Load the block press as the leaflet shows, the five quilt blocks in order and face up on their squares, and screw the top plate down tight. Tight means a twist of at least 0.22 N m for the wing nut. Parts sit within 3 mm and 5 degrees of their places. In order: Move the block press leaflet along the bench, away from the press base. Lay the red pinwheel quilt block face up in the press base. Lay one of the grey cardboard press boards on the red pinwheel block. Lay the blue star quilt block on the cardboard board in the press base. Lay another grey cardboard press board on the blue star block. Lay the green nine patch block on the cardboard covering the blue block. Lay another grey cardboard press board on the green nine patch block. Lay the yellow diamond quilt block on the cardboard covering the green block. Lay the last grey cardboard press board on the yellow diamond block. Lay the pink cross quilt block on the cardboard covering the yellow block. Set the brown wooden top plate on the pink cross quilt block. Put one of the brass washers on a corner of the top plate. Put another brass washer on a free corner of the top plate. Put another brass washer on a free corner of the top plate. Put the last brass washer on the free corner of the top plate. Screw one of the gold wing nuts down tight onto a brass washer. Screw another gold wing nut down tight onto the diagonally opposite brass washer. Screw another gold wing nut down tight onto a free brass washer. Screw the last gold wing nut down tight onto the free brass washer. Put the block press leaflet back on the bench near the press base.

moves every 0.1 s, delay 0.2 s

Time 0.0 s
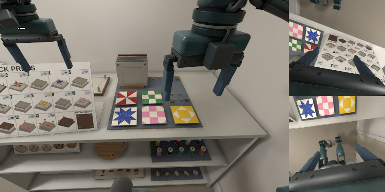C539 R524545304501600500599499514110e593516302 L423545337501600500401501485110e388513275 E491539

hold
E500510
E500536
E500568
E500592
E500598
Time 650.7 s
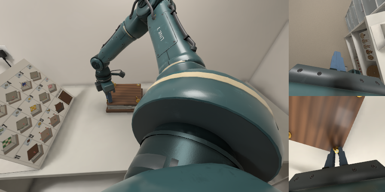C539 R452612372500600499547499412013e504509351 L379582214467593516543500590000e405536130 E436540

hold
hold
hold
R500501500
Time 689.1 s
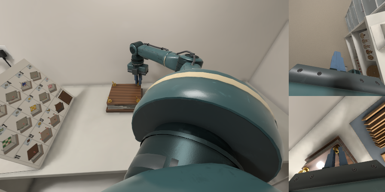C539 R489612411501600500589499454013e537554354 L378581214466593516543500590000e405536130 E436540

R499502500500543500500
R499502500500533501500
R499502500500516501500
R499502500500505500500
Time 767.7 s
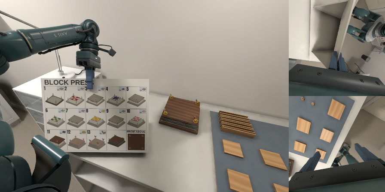C535 R614587267500600499529499404110e625555197 L444566352498587450498450413003e403522318 E529536

L511499493499511499500
L515499493499510500500
L519499492499508500500
L522499492499505500500
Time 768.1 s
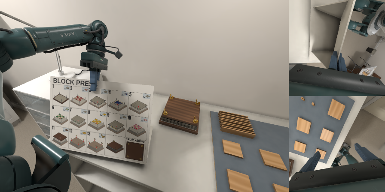C535 R614587267500600499529499404110e625555197 L449566350490587452482451415003e406520319 E529536

L525499492500503500500e514492505
L527499492
L530499491
L533500491
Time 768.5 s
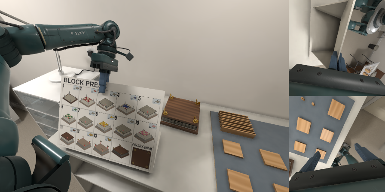C535 R614587267500600499529499404110e625555197 L459566346486587453477451416003e411518321 E529536

L533500490
L533499490
L533498490e523491506
L533499490
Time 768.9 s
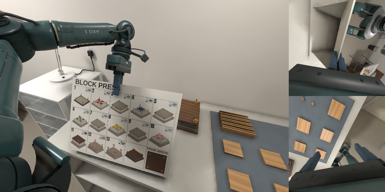C535 R614587267500600499529499404110e625555197 L472566342486587453477451416003e418515324 E529536

L531499491
L529499492
L527499494
L525500495
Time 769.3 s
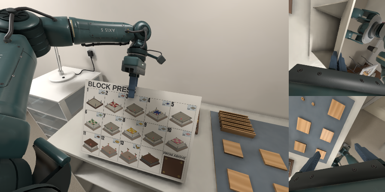C535 R614587267500600499529499404110e625555197 L486566338486587453477451416003e428513327 E529536

L523502496
L521502496
L517504497
L514506498e514499501
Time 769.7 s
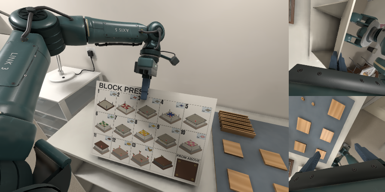C535 R614587267500600499529499404110e625555197 L497566336486587453477451416003e437512329 E529536

L510509499
L507510499
L504507499
hold
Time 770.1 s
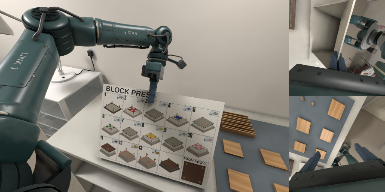C535 R614587267500600499529499404110e625555197 L502570335486587453477451416003e442512330 E529536

hold
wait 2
L499500500
L499501500
L500502499
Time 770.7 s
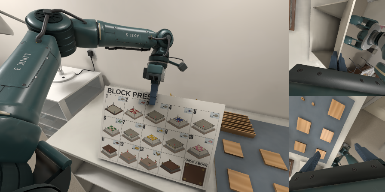C535 R614586267500600499529499404110e625555197 L503571335486587453477451416003e443513330 E529536

L500502499
L500502499
L500501500
L500501500
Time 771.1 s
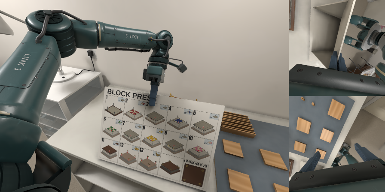C535 R614586267500600499529499404110e625555197 L503572335486587453477451416003e443513330 E529536

L500501500
L500501500
L500501500
L500501500
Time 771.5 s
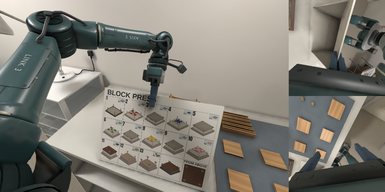C535 R614586267500600499529499404110e625555197 L503573335487587453477451416003e443514330 E529536

L500499500
hold
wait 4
L500500500500500500540
L500500499500500500540
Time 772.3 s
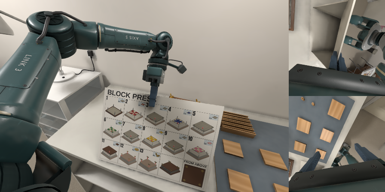C535 R614586267500600499529499404110e625555197 L503573335487587453476451416003e443514330 E529536

L500500499500500500539
L500500500
hold
hold
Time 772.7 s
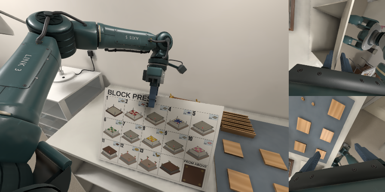C535 R614586267500600499529499404110e625555198 L503573335487587453476451416029e443514330 E529536

hold
L500499501
L501497502
L502493504
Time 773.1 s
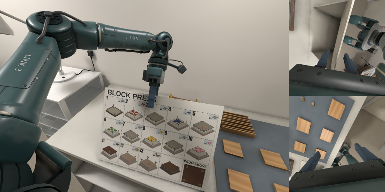C535 R614586267500600499529499404110e625555198 L503573335487587453476451416046e443514330 E529536

L501489505
L501486508
L503484509
L503483508
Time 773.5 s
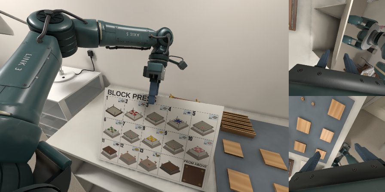C535 R614586267500600499529499404110e625555198 L503569337487587453476451416046e444513330 E529536

L502483506501499500500
L498482502502496500500
L495482496503493500500
L492482492505491499500
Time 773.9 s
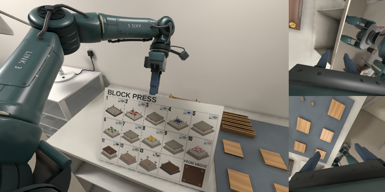C535 R614586267500600499529499404110e625555198 L504562340487588453478452415046e446511330 E529536

L490483488506489499500
L487485485506487499500e468487488
L484488484506486498500
L483492484506486498500
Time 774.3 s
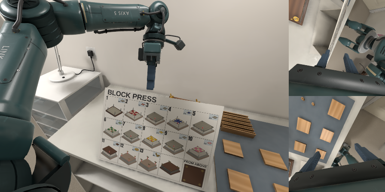C535 R614586267500600499529499404110e625555198 L500555336495591459490459410046e438507327 E529536

L483496485506487499540
L483499485506487499540
L482499484506486498540e466501483
L482498483506486498540
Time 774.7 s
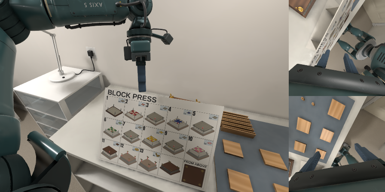C535 R614587267500600499529499404110e625555197 L493552329505595468508467406046e423504321 E529536

L482498482506487499540
L482500482506487499540
L481501481507486499540e470519488
L480500480507486499540
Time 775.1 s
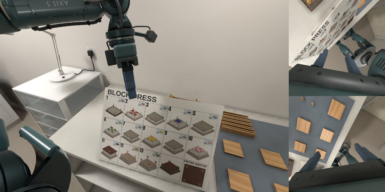C535 R614586267500600499529499404110e625555198 L486551322513597479527476407061e408505314 E529536

L480500481506488499536
L484500485504490499500e481519491
L488500489503492499500
L492500494502495500500
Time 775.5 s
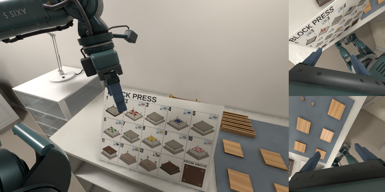C535 R614586267500600499529499404110e625555198 L477551313518598492544484412097e396513308 E529536

L496499497501498500500
hold
L499500500500500500500
hold
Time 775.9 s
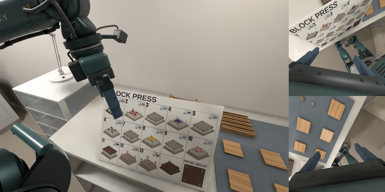C535 R614586267500600499529499404110e625555198 L474551311519598496550486414110e392518306 E529536

L500500500
hold
hold
hold
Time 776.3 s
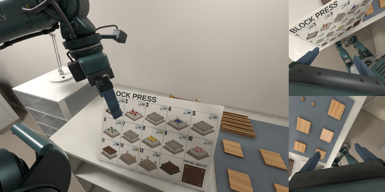C535 R614586267500600499529499404110e625555198 L474551311519598496550487414110e392518306 E529536

hold
hold
hold
hold
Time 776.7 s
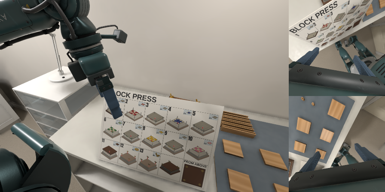C535 R614586267500600499529499404110e625555198 L474551311519598496550486414110e392518306 E529536

done
